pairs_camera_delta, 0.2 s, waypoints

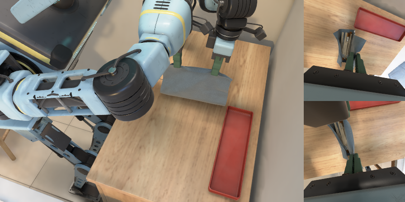R 77 -115 844, 7 72 69, -28 68 -68, 2. L 186 -91 824, -8 69 72, -28 68 -68, 8. Base. Camera 771, -1 -61 -79

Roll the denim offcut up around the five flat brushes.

R: position x=+0 y=+0 z=+0 rotation rx=+0.0 ry=+0.0 rz=+0.0 grip=-1 | L: position x=+0 y=+0 z=+0 rotation rx=+0.0 ry=+0.4 rz=-0.3 grip=+1
